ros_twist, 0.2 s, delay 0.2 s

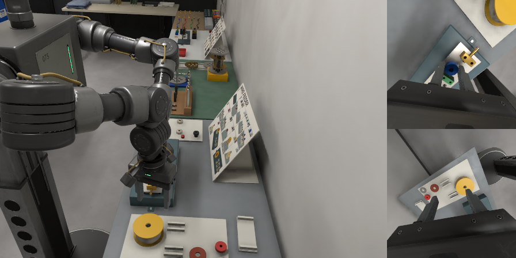R 485 -301 1113, 0 0 -100, -97 24 0, 66. L 442 -27 949, 0 0 -100, -85 -53 0, 32. Camera 613 -855 1705, -5 84 -54, 100 8 4

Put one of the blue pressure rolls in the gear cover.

right_twist: {linear: {x: 0.000, y: 0.000, z: 0.000}, angular: {x: 0.00, y: 0.00, z: 0.00}}
right_gripper: {position: 0.066}
left_twist: {linear: {x: 0.001, y: 0.000, z: -0.024}, angular: {x: 0.00, y: 0.00, z: 0.00}}
left_gripper: {position: 0.027}
